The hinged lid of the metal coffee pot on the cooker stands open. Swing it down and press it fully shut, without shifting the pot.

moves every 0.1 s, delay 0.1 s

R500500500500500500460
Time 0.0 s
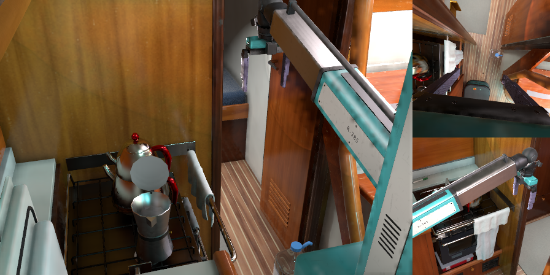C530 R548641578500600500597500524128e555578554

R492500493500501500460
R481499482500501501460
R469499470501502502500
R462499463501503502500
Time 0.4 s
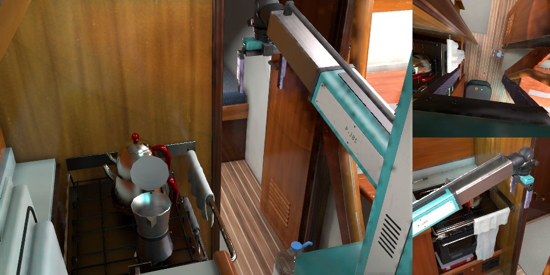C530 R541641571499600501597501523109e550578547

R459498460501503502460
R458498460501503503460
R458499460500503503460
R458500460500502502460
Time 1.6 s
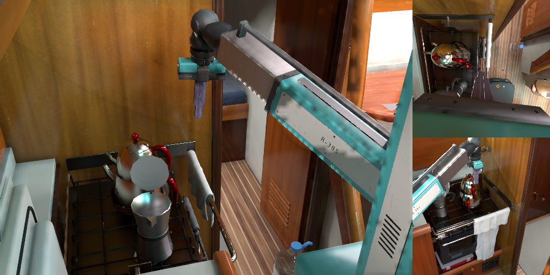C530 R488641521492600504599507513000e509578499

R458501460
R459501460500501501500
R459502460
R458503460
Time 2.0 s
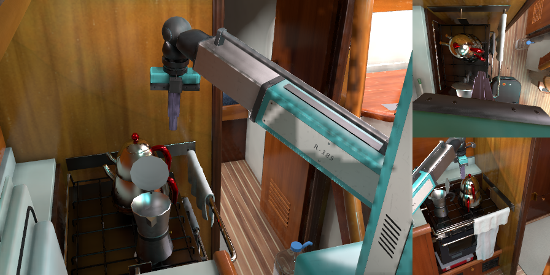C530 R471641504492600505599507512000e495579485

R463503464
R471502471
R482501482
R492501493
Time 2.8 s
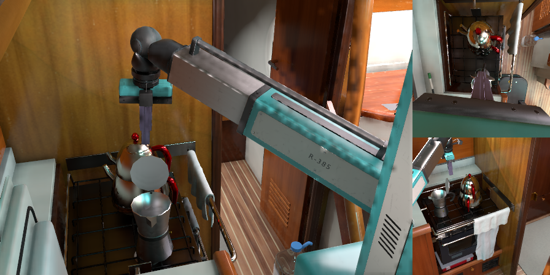C530 R458642491491599505599508512000e484580474

hold
R502514501
R504527501
R504527497
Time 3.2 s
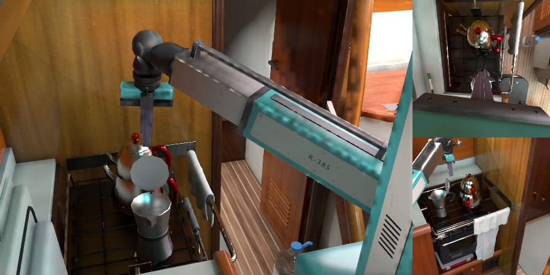C530 R458648491491599505599509512000e485585474

R503518490
R503508480
R503502471
R504501462
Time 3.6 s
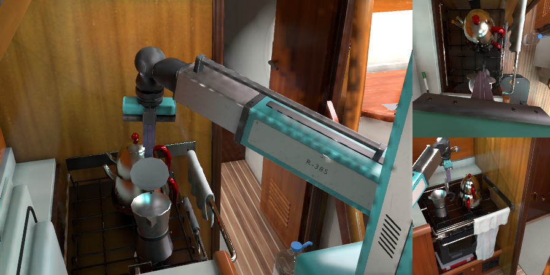C530 R460653484491599505599509512000e487589467

R505504455
R505511452
R505518453
R504527463
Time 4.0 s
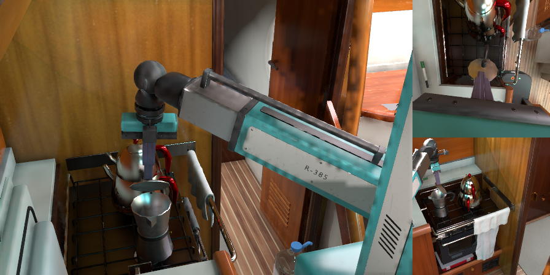C530 R462657465491599506599509512000e490593450

R503533474
R502532487
R501526495
R500519499
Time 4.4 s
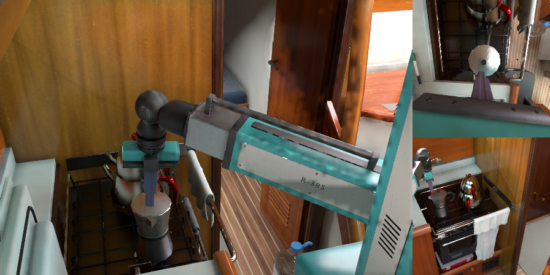C530 R462670458491599505599509512000e491604443

R500514500
R500508500
R500503500
hold
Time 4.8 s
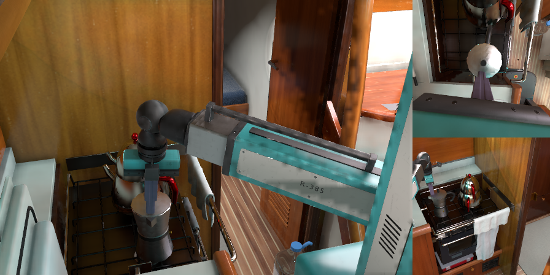C530 R462673457491599505599509512000e491607443

hold
R500485500499500500540
R500467500499500500540
R500452501500500500540
R501446500500500500540
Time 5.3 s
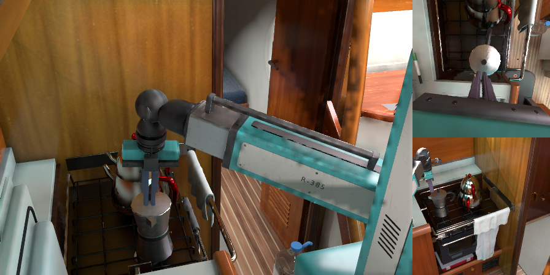C530 R462661458490599505599509512028e491597444

R500445500500500500540
R500449500500500499540
R500468500500500499540
R500488500500500500540
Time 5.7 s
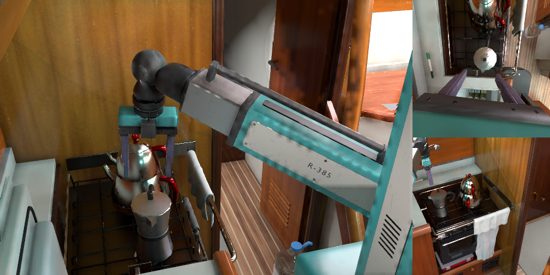C530 R462642457491599505599508512107e490580444

R500499501500500500521
hold
hold
hold
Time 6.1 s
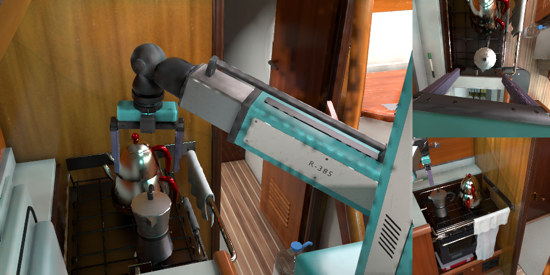C530 R462642458491599505599508512128e490580444

R500500500
hold
hold
hold
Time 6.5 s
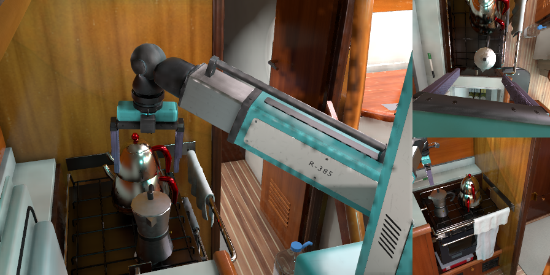C530 R462642458491599505599508512128e490580444

hold
hold
hold
hold
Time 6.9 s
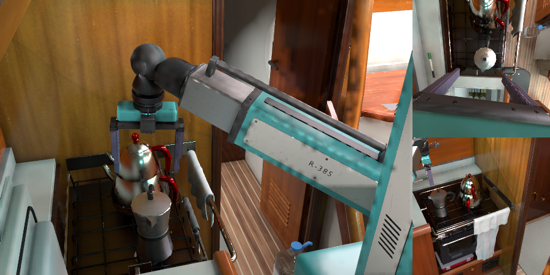C530 R462642458491599505599508512128e490580444

done
